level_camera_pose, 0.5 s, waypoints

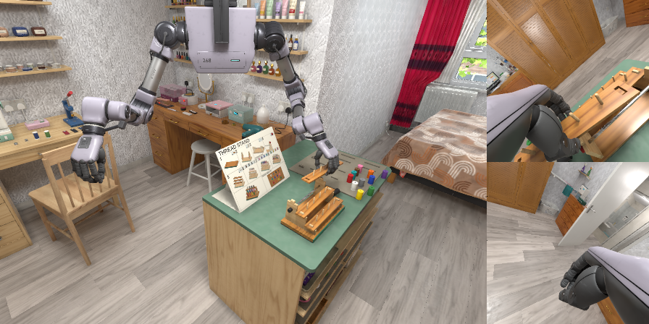R -458 452 680, 1 100 0, -5 0 -100, 3, tips 15 37 125, 21 56 125, 5 55 125, -12 57 122, -30 57 109. L 373 589 973, -1 100 0, -63 -1 77, 37, tips 15 -21 124, 23 -72 125, 5 -73 125, -13 -72 121, -32 -68 109. Base. Camera 1510, 1 49 87, 100 -2 0
R385613420501600500495500400003t500500500i500500500m500500500r500500500l500500500 L593647493499600500437499577037t500500500i500500500m500500500r500500500l500500500 B500500500

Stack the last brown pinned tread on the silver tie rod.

R385613420500600500495500400004t499501499m500501501 L593647493499600500437499577022t501480495i499512497m500507498r500503499 B522513426
